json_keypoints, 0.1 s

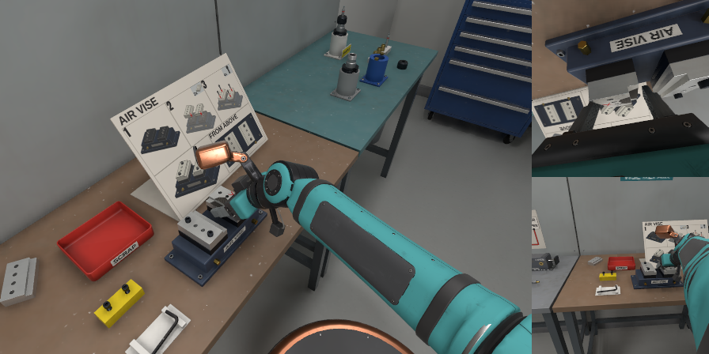R 429 -213 947, 72 -19 -67, 26 97 0, 74. Camera 165 256 1525, 25 -69 -68, -94 -34 0
{"arm": {"points": [342.1, -189.4, 1027.3, 416.3, -258.1, 947.3, 440.8, -167.3, 947.4]}}

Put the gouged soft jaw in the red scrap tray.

{"arm": {"points": [342.4, -189.2, 1027.6, 421.7, -238.9, 947.6, 435.9, -186.1, 947.6]}}
